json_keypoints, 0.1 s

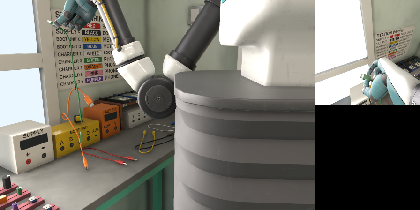R 478 -293 403, 68 17 -71, 34 -94 10, 5, tips 18 32 106, 18 59 108, 7 44 64, -10 43 57, -22 41 52. Base. Camera 153 437 361, 6 -97 -23, -100 -6 0
{"arm": {"points": [396.4, -312.9, 488.0, 474.3, -281.0, 401.6, 482.6, -304.1, 404.1], "thumb": [18.2, 32.1, 106.4], "index": [18.4, 59.3, 108.0], "middle": [6.5, 44.3, 63.8], "ring": [-10.1, 42.5, 56.9], "little": [-22.0, 41.4, 51.9]}, "base": [0.0, 0.0, 0.000]}

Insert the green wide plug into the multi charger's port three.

{"arm": {"points": [399.1, -306.8, 519.4, 479.7, -275.4, 435.5, 486.9, -295.1, 437.6], "thumb": [17.5, 33.4, 105.4], "index": [19.2, 55.2, 106.0], "middle": [6.5, 44.3, 63.9], "ring": [-10.2, 42.6, 56.9], "little": [-21.6, 41.4, 52.0]}, "base": [0.0, 0.1, 0.000]}
